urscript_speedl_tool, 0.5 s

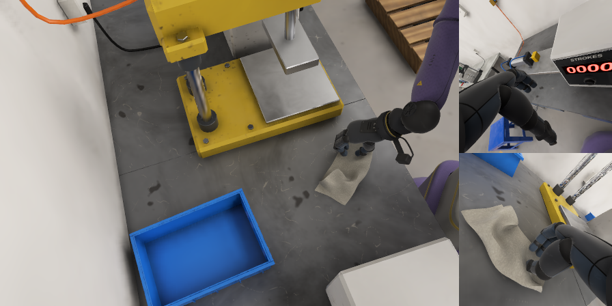R 216 852 426, -1 100 0, -95 -1 32, 17, tips 17 26 104, 26 58 106, 7 58 106. L 460 642 51, 3 100 7, 48 -8 88, 83, tips 17 11 104, 26 -92 107, 7 -92 107. Camera 868, -10 89 45, 99 11 0

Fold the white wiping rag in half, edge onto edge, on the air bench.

speedl(in_tool([0.000, -0.017, 0.000, 0.00, 0.00, 0.00]), a=5) # right
rq_move(62) # right
set_thumb([0.001, -0.045, -0.004]) # right
set_index([0.000, 0.035, -0.001]) # right
set_middle([0.000, 0.027, -0.001]) # right
speedl(in_tool([0.000, 0.000, 0.000, 0.00, 0.00, 0.00]), a=5) # left
rq_move(0) # left
set_thumb([0.000, 0.000, 0.000]) # left
set_index([0.000, 0.000, 0.000]) # left
set_middle([0.000, 0.000, 0.000]) # left
